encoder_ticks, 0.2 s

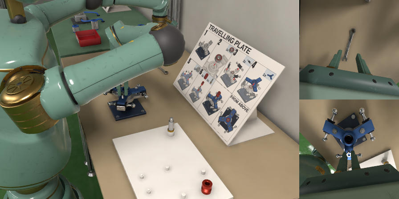R joints 116 6 -104 110 -104 88 4, 364 33 94, 0 0 -100, 94 -34 0, 12. L joints 111 29 -119 48 143 -96 141, 646 329 94, 0 -1 -100, -99 -13 0, 44. Torso joints 280. Base. Camera 107 -796 640, 33 76 -56, 92 -40 0
3369,2117,869,3297,864,3045,2098,12,3315,2383,698,2594,3671,952,3648,44,280,0,0,2048

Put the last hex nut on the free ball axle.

3367,2118,867,3298,863,3043,2099,9,3315,2383,698,2594,3671,952,3648,44,280,0,0,2048
